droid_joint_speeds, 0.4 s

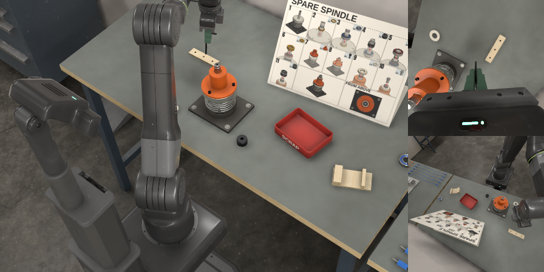R joints -30 37 64 7 80 86, 565 249 172, -6 9 -99, 84 54 0, 4. Torso joints 421. Base. Camera -405 -671 1349, 43 45 -78, 64 -77 -9

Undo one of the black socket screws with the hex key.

[0.02, -0.46, 0.47, -0.20, -0.07, 1.78, 1.00, 0.000, 0.000, 0.000, 0.000]
